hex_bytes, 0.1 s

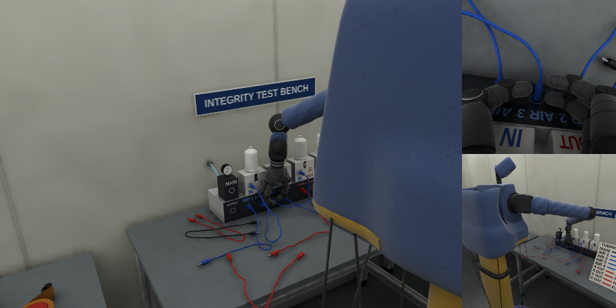R 147 749 1503, -7 99 9, -84 -1 -54, 20, tips 0 -22 159, 15 21 160, -15 20 160. Base. Camera 799, -2 32 95, 100 6 0

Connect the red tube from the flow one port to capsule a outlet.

8898107647EC803755D79800800800800800800800800800800800800
